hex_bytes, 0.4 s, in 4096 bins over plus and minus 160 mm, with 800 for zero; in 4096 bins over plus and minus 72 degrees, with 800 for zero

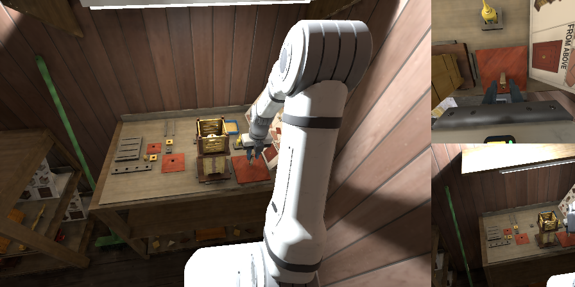R 158 617 513, 0 100 0, 99 0 15, 26. Head -6 46. Camera 722, 0 72 69, 100 0 0

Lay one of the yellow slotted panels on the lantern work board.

8257DD44D800800800C3E800800
